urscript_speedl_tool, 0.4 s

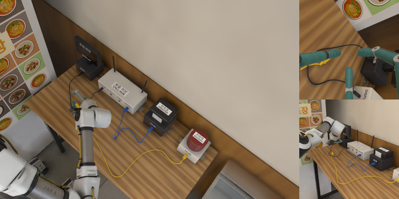R -243 1199 691, -49 59 64, 51 -41 76, 36, tips 0 -24 199, 21 13 200, -21 12 199. Base. Camera 1335, 9 86 51, 99 -10 0

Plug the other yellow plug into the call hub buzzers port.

speedl(in_tool([-0.078, -0.044, 0.063, 0.00, 0.00, 0.00]), a=5)
rq_move(202)
set_thumb([0.000, 0.000, 0.000])
set_index([0.000, 0.000, 0.000])
set_middle([0.000, 0.000, 0.000])
set_base([0.000, 0.000, 0.000])
